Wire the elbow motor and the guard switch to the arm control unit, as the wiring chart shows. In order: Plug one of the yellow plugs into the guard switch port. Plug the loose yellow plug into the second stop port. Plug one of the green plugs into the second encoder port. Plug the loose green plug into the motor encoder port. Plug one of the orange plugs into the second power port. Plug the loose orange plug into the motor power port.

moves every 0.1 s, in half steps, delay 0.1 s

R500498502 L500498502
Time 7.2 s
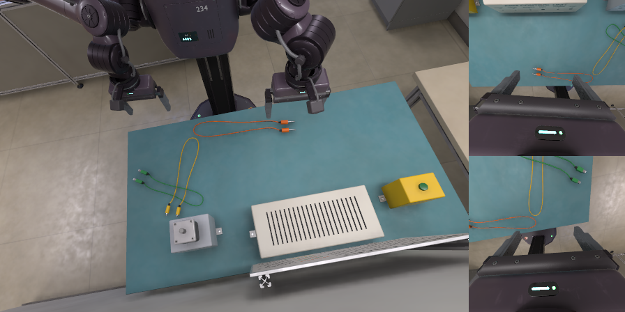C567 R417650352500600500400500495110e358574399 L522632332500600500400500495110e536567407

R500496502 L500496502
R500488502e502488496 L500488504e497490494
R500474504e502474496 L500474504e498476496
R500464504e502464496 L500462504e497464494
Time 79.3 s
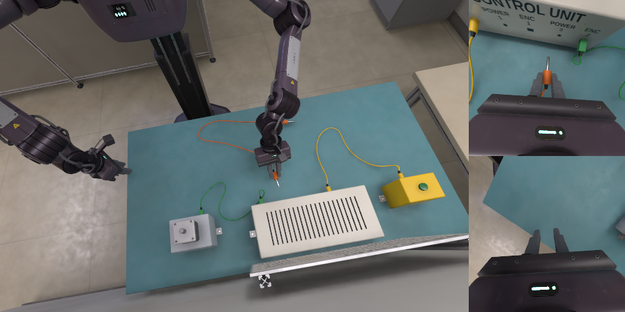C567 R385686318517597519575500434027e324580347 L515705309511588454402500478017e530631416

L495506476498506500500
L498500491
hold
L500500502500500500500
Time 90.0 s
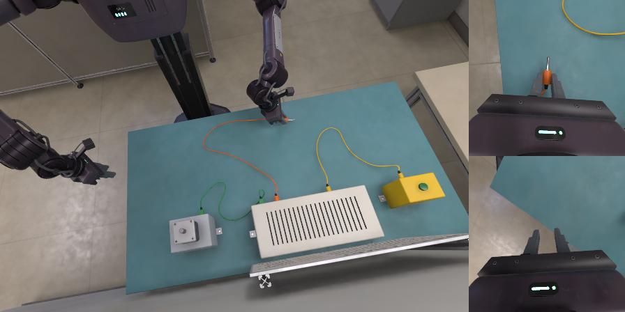C567 R370686316517597519575500434030e316581352 L529709372549587499498500400016e517640454

L418456437500534498500
L404480426500540500500
L400492423500540500500
L400496425500540502500
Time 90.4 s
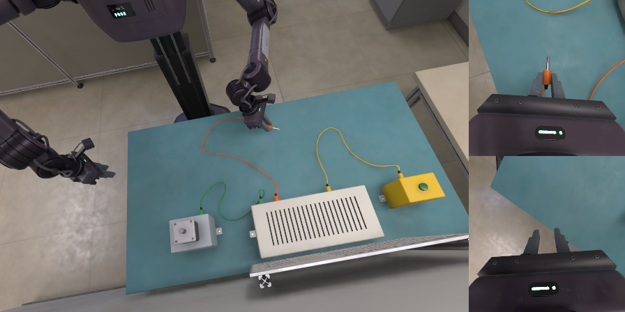C567 R369686316517597519575500434030e316581352 L513702360548587488475500403016e510647447

L399496427500542502500
L397494426500542502500
L396494426500542502500
L396494426500542502500
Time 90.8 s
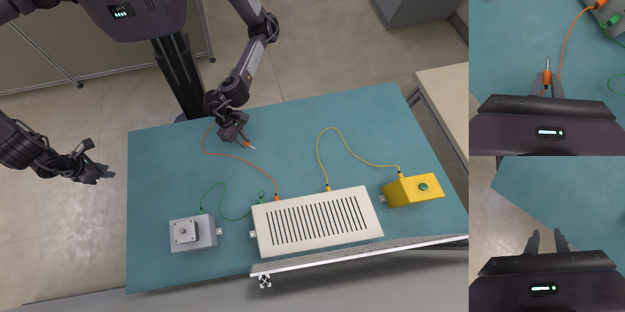C567 R370686316517597519575500434030e316581352 L491701343542587474446501416016e510650430

L397494428500540502500e479494401
L397494428500540502500e476486396
L397492428500542502500
L397494428500542502500
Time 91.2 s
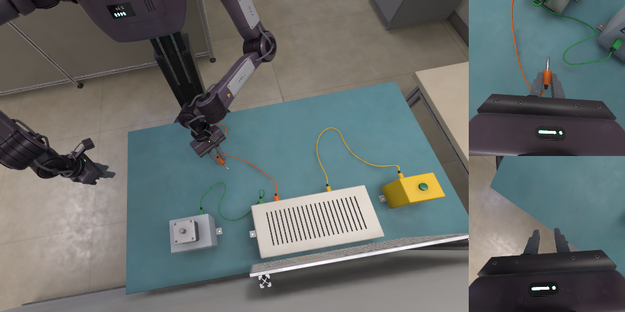C567 R369686315517597519575500434030e316581352 L464700324530587461420501440016e505649408

L399496429500540502500
L402498425502540502500
L412512417502538502500
L430524411500534502500e459446415
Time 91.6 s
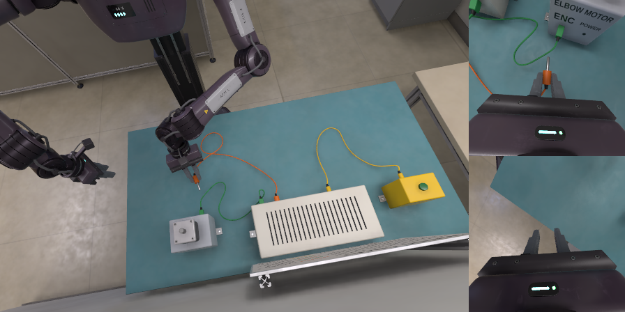C567 R369686316517597519575500434030e316581352 L442700307517587454405501467016e499642388

L456528423500524502500e463456437
L478526440499516504500e465472462
L490520463e476484478
L496510481498504502500
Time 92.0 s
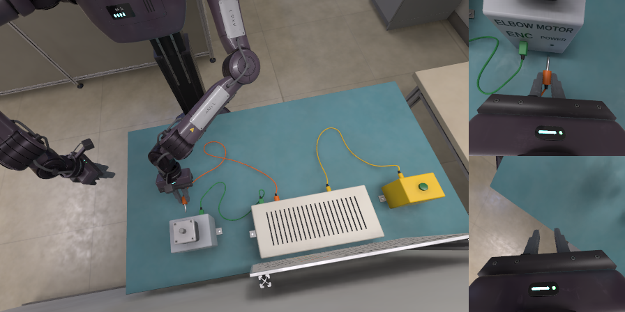C567 R369686315517597519575500434030e316581352 L433706290509588452401501483016e490633374

hold
hold
hold
hold
hold
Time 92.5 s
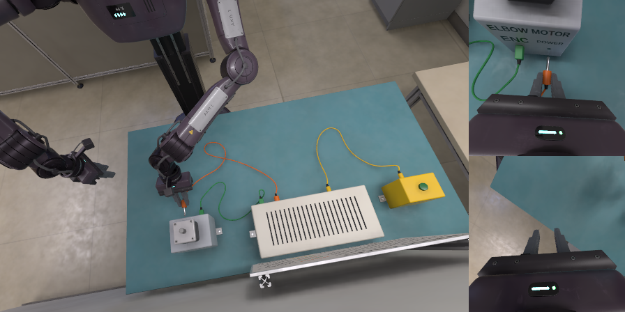C567 R369686316517597519575500434030e316581352 L433707289508587452401500484016e488632373

hold
hold
L502498502
hold
L503498505
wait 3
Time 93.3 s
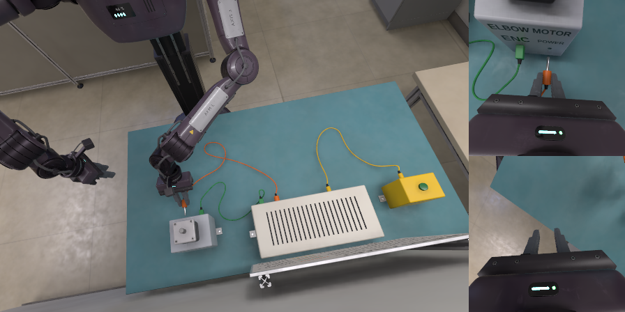C567 R369686316517597519575500434030e316581352 L433707289508587452401500484016e489632373

L501498494
L503498488
L503498486
L505498487
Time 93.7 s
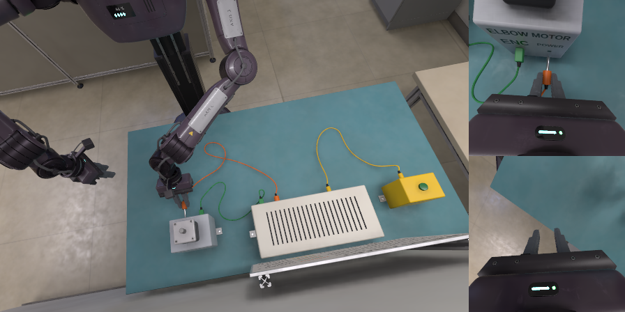C567 R369686316517597519575500434030e316581352 L433707287508587452401500484016e488631372

L504496491
L503496495
L503498495
L503498495
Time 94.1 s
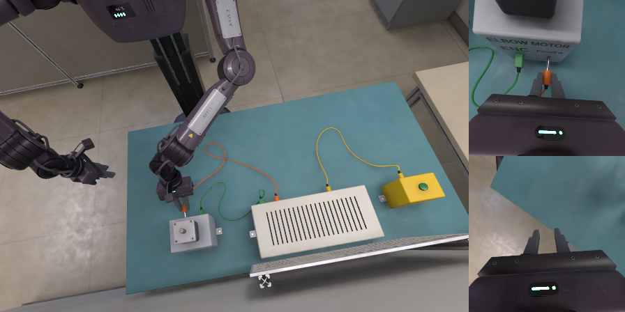C567 R369686316517597519575500434030e316581352 L434707284508587452401500484016e486631371

L503498497
hold
hold
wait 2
L504498491
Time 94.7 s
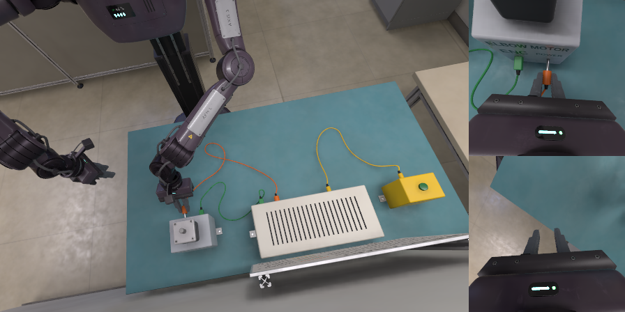C567 R369686315517597519575500434030e316581352 L433707283508587452401500485016e486630371

L507498477500500500500
L508496475
L509494475
L511494478496498499500
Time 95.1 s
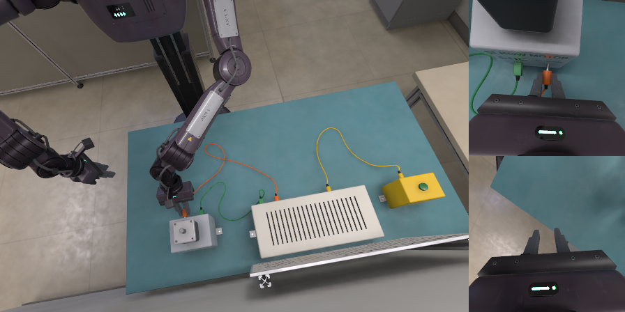C567 R369686316517597519575500434030e316581352 L434707281507587452401500485016e483629369

L510494474
L512496474
L511494478494498499500
hold
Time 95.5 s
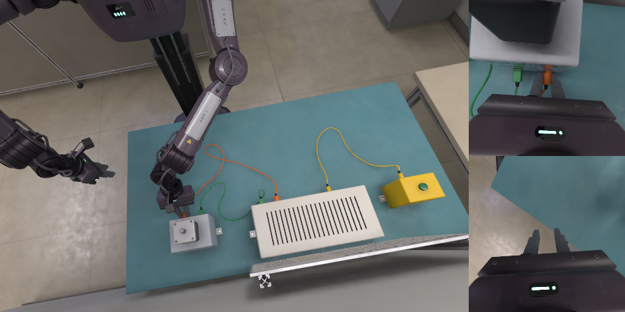C567 R369686316517597519575500434030e316581352 L434707277507588452401500485016e481628368

L512494484
hold
hold
L505496497498500500500
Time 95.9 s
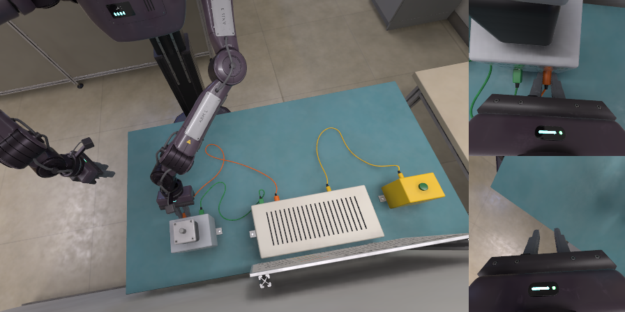C567 R369686316517597519575500434030e316581352 L434707277507588452401500485016e481628368

L501498506500500500500
L500498508
hold
hold
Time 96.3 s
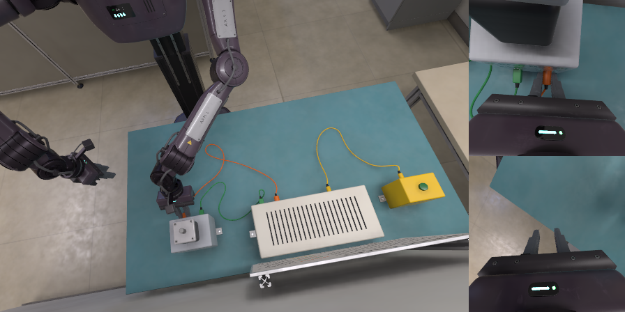C567 R369687315517597520575500434030e316581352 L434707277507588452401500485016e482628368

hold
L501498506500500500515
L501498504
hold
L502498502
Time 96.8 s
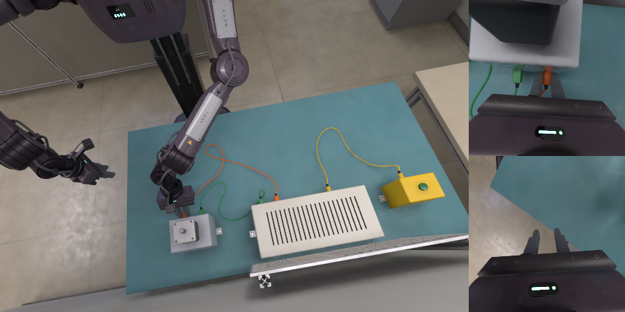C567 R369686315517597519575500434030e316581352 L434707277507588452401500485016e482628368

hold
hold
hold
hold
hold
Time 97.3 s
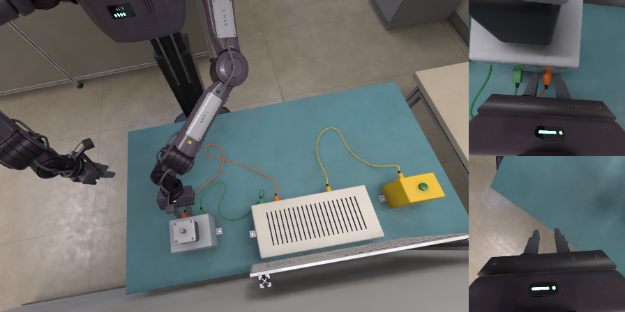C567 R369686316517597519575500434030e316581352 L434707277507588452401500485031e481628368

L501472513
L498448526e524494501
L492438554e535502510
L489436579
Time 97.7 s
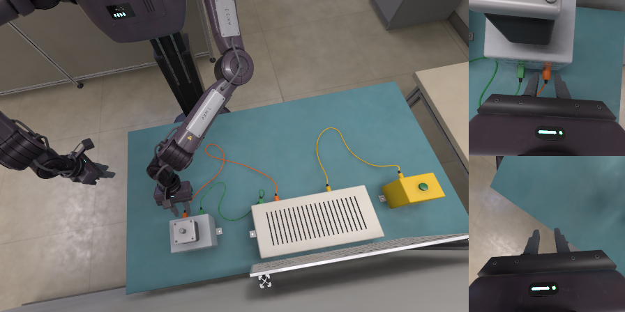C567 R369686315517597519575500434030e316581352 L434700281507588452401500485031e485628369

L487444595
L486456599
L489468588
L493476570e488530528
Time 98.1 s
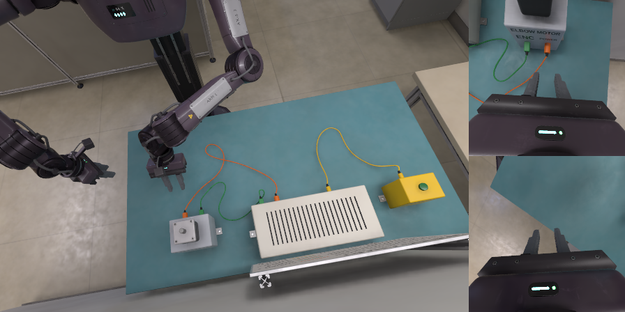C567 R369686316517597519575500434030e316581352 L431689301506587452401499486031e492635377

L494484548e483524521
L496490528e482520517
L499496516
hold
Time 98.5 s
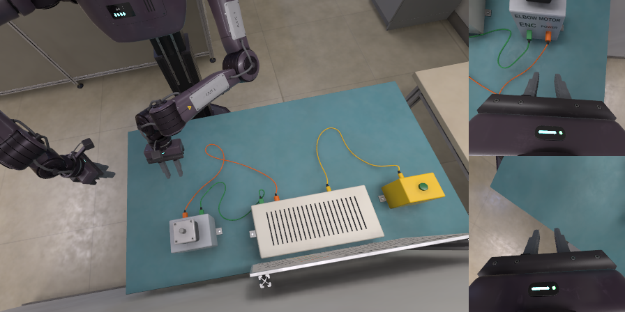C567 R369687315517597519575500434030e316581352 L429686310507588452401500485031e490641383

hold
hold
hold
hold
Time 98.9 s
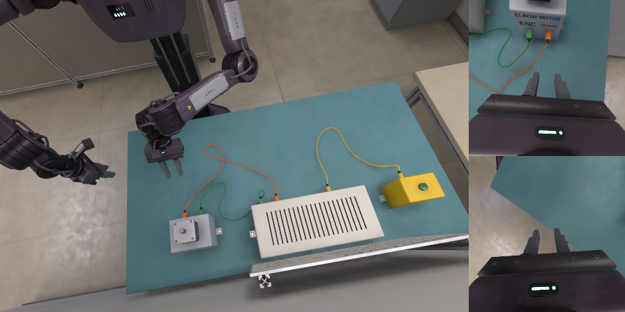C567 R369686316517597519575500434030e316581352 L429686310507588452401500485031e489642383

hold
hold
hold
hold
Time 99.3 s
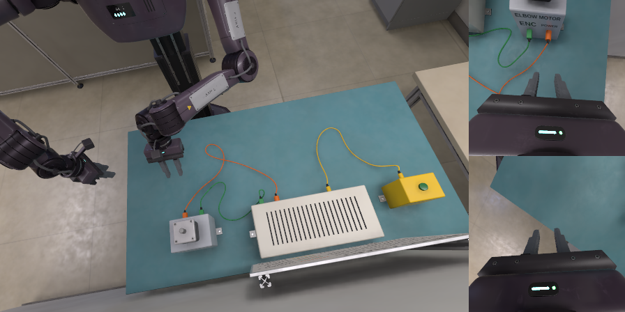C567 R369686316517597519575500434030e316581352 L429686310507588452401500485031e489642383

done
